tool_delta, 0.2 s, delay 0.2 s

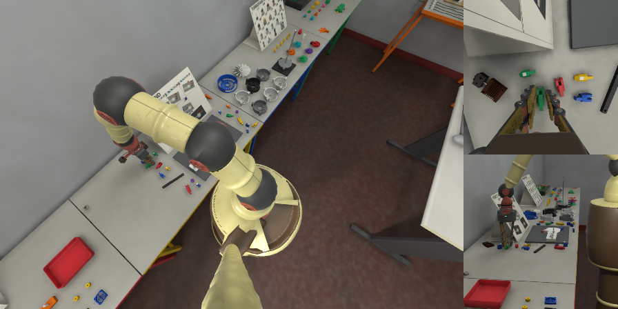R -463 942 376, 0 100 0, 78 0 -63, 22. Camera 973, 1 91 41, 100 -1 0

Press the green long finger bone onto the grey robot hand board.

R501500506500500500500
